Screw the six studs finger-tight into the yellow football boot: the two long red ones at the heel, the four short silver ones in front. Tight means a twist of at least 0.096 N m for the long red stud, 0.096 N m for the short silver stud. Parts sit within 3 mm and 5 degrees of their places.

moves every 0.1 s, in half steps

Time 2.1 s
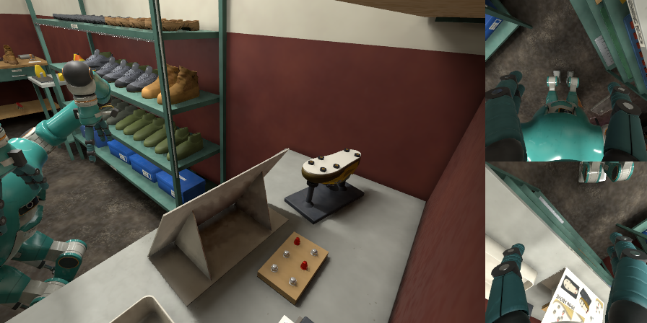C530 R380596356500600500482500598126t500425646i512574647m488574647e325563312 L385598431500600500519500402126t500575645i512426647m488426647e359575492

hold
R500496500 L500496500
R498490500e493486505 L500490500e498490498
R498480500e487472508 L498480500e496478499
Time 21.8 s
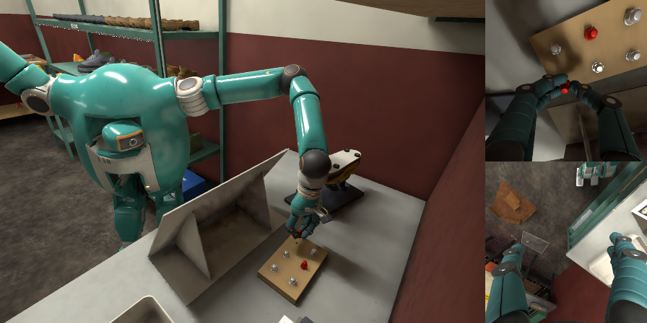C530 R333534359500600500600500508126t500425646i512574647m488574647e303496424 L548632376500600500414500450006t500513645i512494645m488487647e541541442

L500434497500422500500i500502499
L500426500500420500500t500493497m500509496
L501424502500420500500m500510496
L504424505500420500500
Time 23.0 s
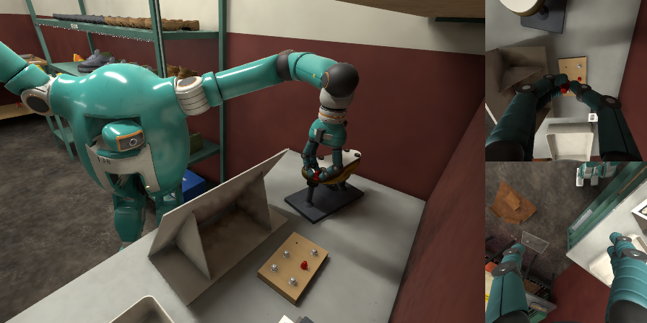C530 R333534359500600500600500508126t500425646i512574647m488574647e303496424 L555586385500600500572500431005t500513645i512495645m488487647e539533457

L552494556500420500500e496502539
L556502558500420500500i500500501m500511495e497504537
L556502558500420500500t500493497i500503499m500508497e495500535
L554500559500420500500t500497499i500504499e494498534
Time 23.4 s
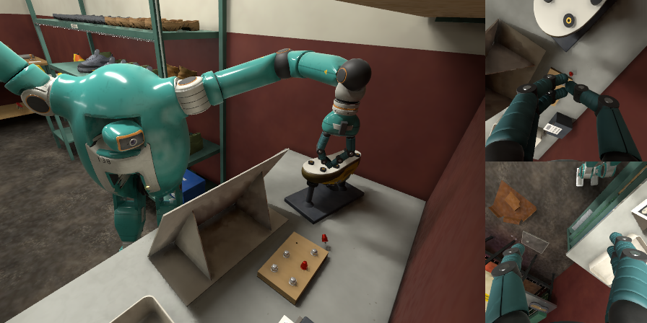C530 R333534359500600500600500508126t500425646i512574647m488574647e303496424 L568585398500600500599500486000t500507642i512496645m488496644e538533465

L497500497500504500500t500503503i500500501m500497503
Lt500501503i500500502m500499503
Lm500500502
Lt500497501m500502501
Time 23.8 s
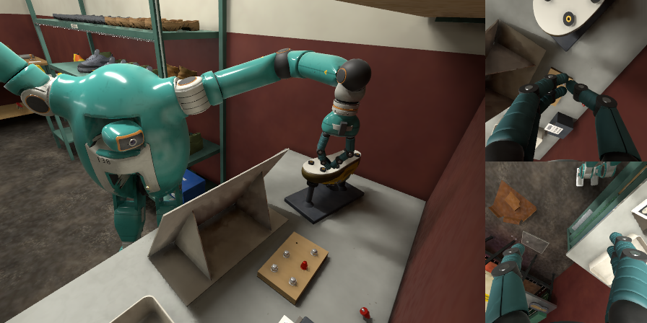C530 R333534359500600500600500508126t500425646i512574647m488574647e303496424 L566586396500600500597500477000t500508645i512496647m488494646e538533465

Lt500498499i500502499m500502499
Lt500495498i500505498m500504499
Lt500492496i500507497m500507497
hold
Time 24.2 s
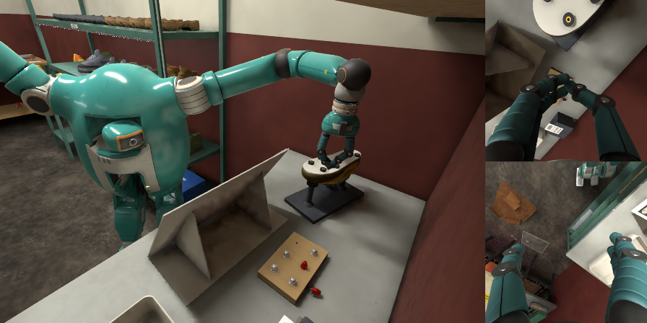C530 R333534359500600500600500508126t500425646i512574647m488574647e303496424 L566586396500600500597500477000t500506645i512497646m488497646e538533465

hold
hold
hold
L496500485500492500500
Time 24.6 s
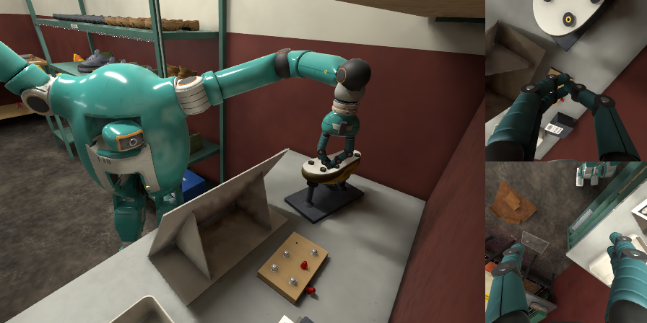C530 R333534359500600500600500508126t500425646i512574647m488574647e303496424 L566586396500600500597500477000t500505644i512498646m488497646e538533465

L492500468500482500500t500498498i500501499m500501499
L490502451500472500500t500507500i500491500m500491500
L488506435500464500500t500515501i500484501m500483501
L479508419500460500500t500516501i500483501m500483501
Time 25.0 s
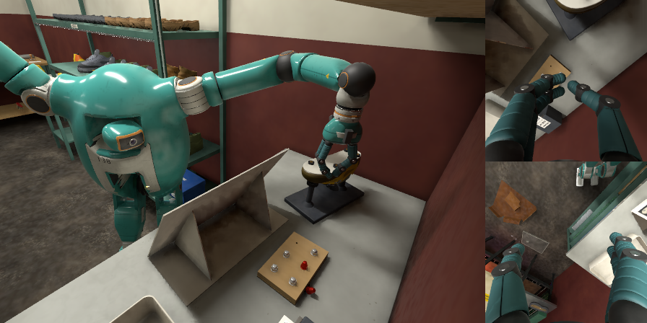C530 R333534359500600500600500508126t500425646i512574647m488574647e303496424 L563586383500600500600500500009t500514645i512488646m488488646e539533456

L476510408500460500500
L476518405500460500500
L477528407499460498500i500497500
L478544411499460498500
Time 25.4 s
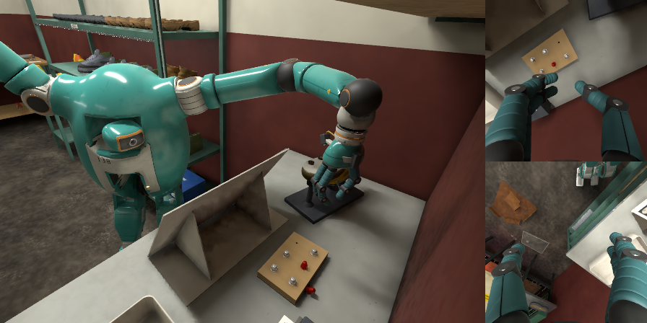C530 R333534359500600500600500508126t500425646i512574647m488574647e303496424 L558591362500600500595500531026t500522645i512479647m488479647e539537437

L481560417499460498500
L483572429500460500500e484524430
L482578437500460500500e482524437
L486582449499460498500
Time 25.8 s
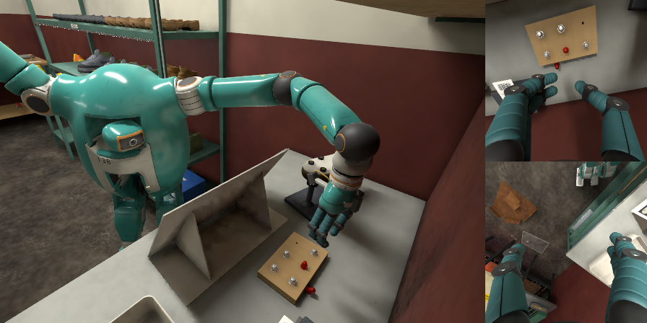C530 R333534359500600500600500508126t500425646i512574647m488574647e303496424 L554605348500600501583500556026t500522645i512479647m488479647e535542420

L489586462499460498500
L492582475499460498500
L496578485499460498500
L498566491498462501500
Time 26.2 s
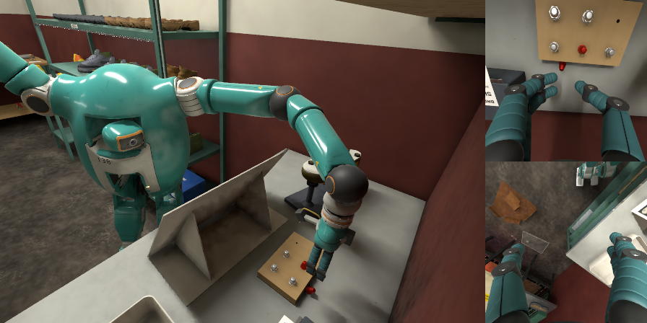C530 R333534359500600500600500508126t500425646i512574647m488574647e303496424 L552626342500600501559499581026t500522645i512479647m488479647e533550413

L498554494498462501500
L500538497499470498500
L498524501500480500500
L498512501500490500500
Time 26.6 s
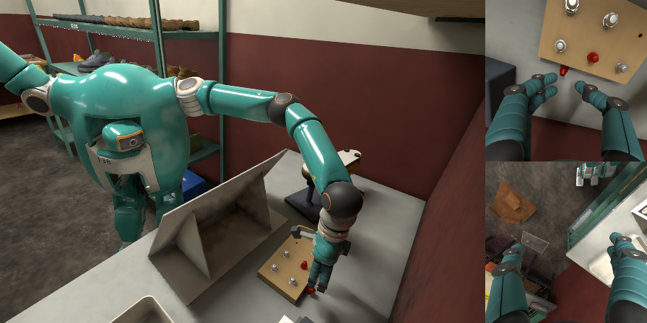C530 R333534359500600500600500508126t500425646i512574647m488574647e303496424 L552633342500600500542500591026t500522645i512479647m488479647e532554411

hold
L498500501500500500500
hold
L500500500
hold
L500502500
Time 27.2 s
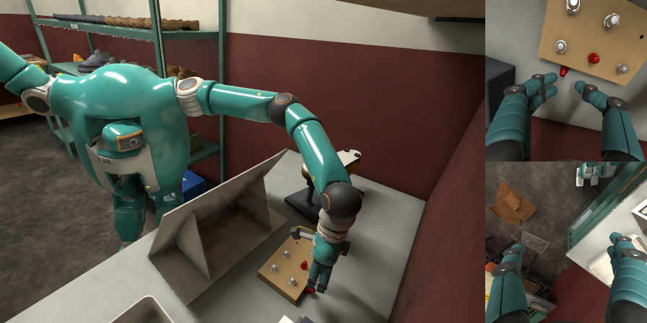C530 R333534359500600500600500508126t500425646i512574647m488574647e303496424 L552634342500600500541500591026t500522645i512479647m488479647e532555411

L499510498
L496522495500502500500
L495534494500506500500
L496540495500508500500
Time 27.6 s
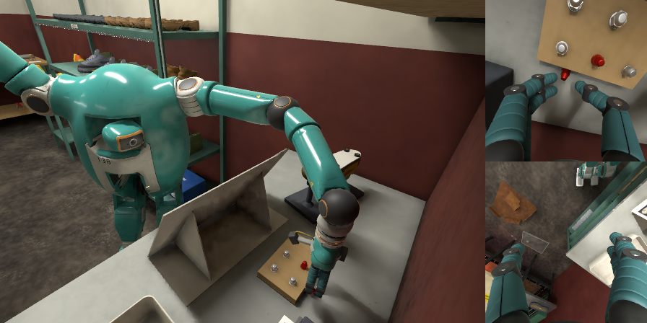C530 R333534359500600500600500508126t500425646i512574647m488574647e303496424 L551638341500600500543500590026t500522645i512479647m488479647e531557409

L499532496
L497522497500502500500
L499510498499502498500
L500504500
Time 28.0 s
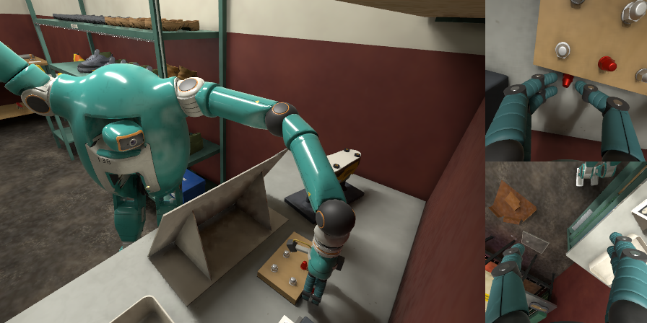C530 R333534359500600500600500508126t500425646i512574647m488574647e303496424 L551643340500600500546500589026t500522645i512479647m488479647e530560408

hold
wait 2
L500502500
L501506502
L503508503
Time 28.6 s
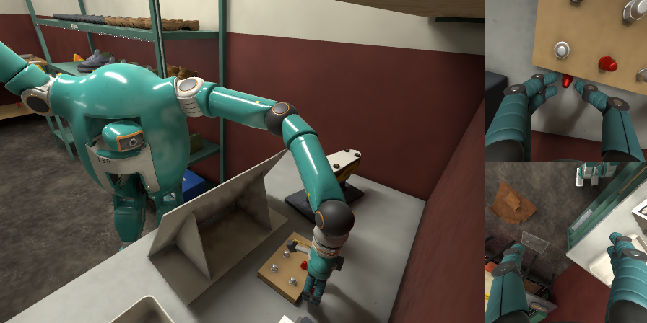C530 R333534359500600500600500508126t500425646i512574647m488574647e303496424 L551644340501600500546500589026t500522645i512479647m488479647e530560408

L501506502
L502506499
L502508499
L500508500
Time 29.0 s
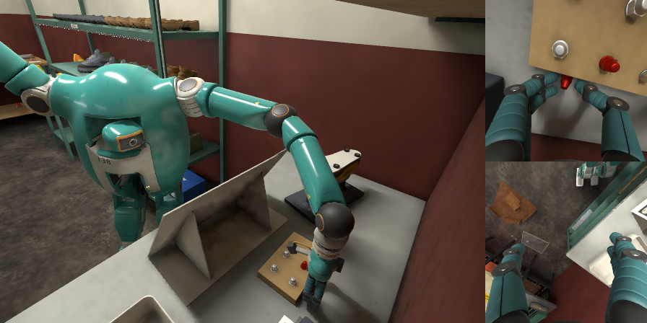C530 R333534359500600500600500508126t500425646i512574647m488574647e303496424 L551646341501600500546500589026t500522645i512479647m488479647e530561408

hold
hold
hold
Lt500496500i500506500m500505500
hold
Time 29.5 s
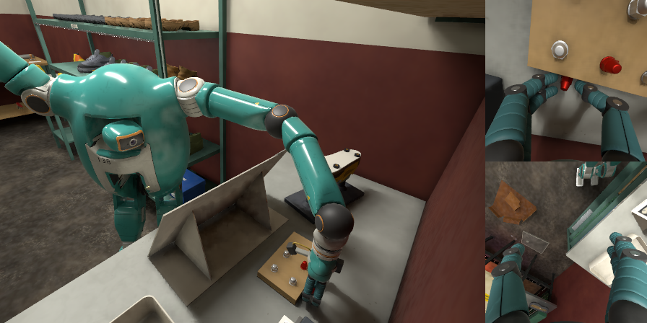C530 R333534359500600500600500508126t500425646i512574647m488574647e303496424 L551646341501600500546500589025t500522645i512480647m488480647e530562408

Lt500496500m500505500
Lt500496501i500506500m500505500
Lt500496501i500506500m500505500
Lt500496500i500506500m500505500
